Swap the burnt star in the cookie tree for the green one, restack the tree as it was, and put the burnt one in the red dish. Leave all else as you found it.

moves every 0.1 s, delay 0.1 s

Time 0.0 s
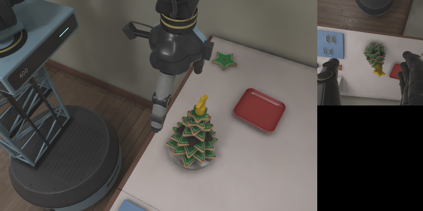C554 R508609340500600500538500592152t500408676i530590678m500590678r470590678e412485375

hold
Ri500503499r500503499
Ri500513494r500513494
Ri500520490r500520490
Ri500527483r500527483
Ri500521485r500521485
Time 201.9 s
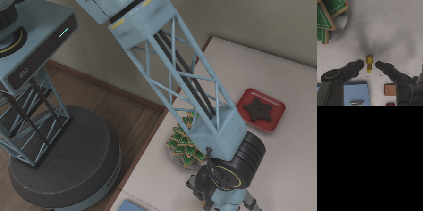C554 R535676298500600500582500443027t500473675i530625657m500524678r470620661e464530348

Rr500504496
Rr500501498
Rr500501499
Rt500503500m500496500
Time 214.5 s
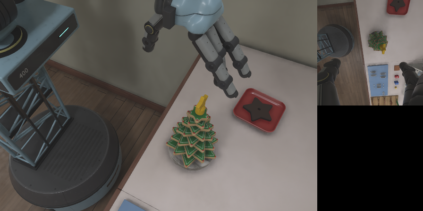C554 R512594349500600500582500443152t500411676i530624657m500590678r470625657e413483390

Rt500496499
Rt500497499
hold
hold
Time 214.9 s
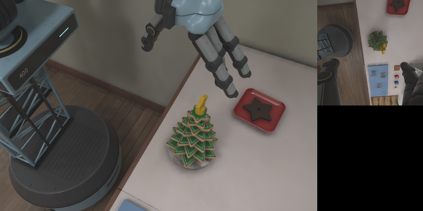C554 R512594349500600500582500443152t500408676i530624657m500591678r470625657e413483390

Rt500499500
hold
hold
hold
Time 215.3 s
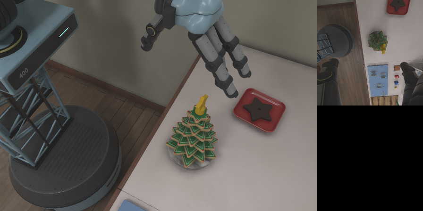C554 R512594349500600500582500443152t500407676i530624657m500591678r470625657e413483390

done
